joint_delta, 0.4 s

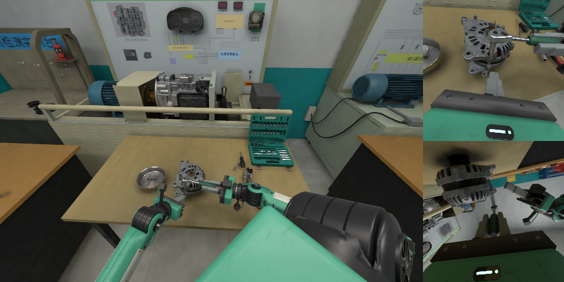R joints -33 43 5 117 -34 19 72, 460 -333 150, 84 55 -5, -55 84 1, 21. L joints 29 2 -61 92 -150 49 -4, 508 -233 97, 32 -75 -57, -92 -39 0, 0. Torso joints 681. Camera 118 -62 735, 59 -52 -62, -67 -75 0

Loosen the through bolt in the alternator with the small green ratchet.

R705615403283518864557479 L499502500504500501501500
